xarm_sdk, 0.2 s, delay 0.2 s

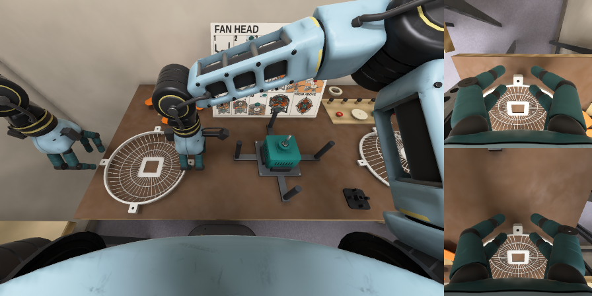R 331 77 67, 0 0 -100, -100 0 0, 39, tips 19 -28 131, 19 28 131, -19 28 131, -19 -27 131. L 332 387 67, 0 0 -100, 100 -1 0, 39, tips 18 28 131, 19 -28 131, -19 -28 131, -19 28 131. Base. Head 0 57. Camera 122 2 445, 54 0 -84, 0 -100 0
right.set_servo_cartesian([330.7, 76.9, 67.1, -179.9, -0.1, -90.1])
right.set_gripper_position(297)
right.move_thumb(18.5, -27.7, 131.2)
right.move_index(18.6, 27.5, 130.8)
right.move_middle(-18.6, 28.0, 131.3)
right.move_ring(-18.6, -27.5, 131.1)
left.set_servo_cartesian([331.9, 387.1, 67.2, -179.8, 0.2, 89.6])
left.set_gripper_position(299)
left.move_thumb(18.4, 27.6, 131.0)
left.move_index(18.6, -27.9, 131.1)
left.move_middle(-18.6, -27.9, 131.1)
left.move_ring(-18.6, 27.8, 131.1)
base.move(0.0, 0.0, 0.0)
head.move(0.1, 57.3)

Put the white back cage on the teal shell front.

right.set_servo_cartesian([331.7, 77.7, 41.6, -179.9, -0.1, -90.1])
right.set_gripper_position(299)
right.move_thumb(18.5, -27.8, 131.2)
right.move_index(18.6, 27.8, 130.9)
right.move_middle(-18.6, 27.6, 131.3)
right.move_ring(-18.6, -27.7, 131.1)
left.set_servo_cartesian([332.8, 389.2, 41.6, -180.1, -0.2, 89.6])
left.set_gripper_position(302)
left.move_thumb(18.4, 27.8, 131.1)
left.move_index(18.6, -28.2, 131.1)
left.move_middle(-18.6, -28.2, 131.1)
left.move_ring(-18.6, 28.1, 131.1)
